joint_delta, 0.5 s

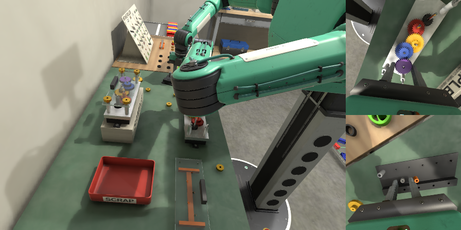R joints 76 65 -109 114 70 -64 -18, 458 -348 42, 0 0 -100, -96 29 0, 31. L joints 72 9 -99 107 70 -86 30, 398 -67 93, -2 3 -100, 94 33 -1, 46. Torso joints 711. Base. Camera 519 657 552, -5 -79 -62, -99 -2 10

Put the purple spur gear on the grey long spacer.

L495500496496494504498490 B500500500
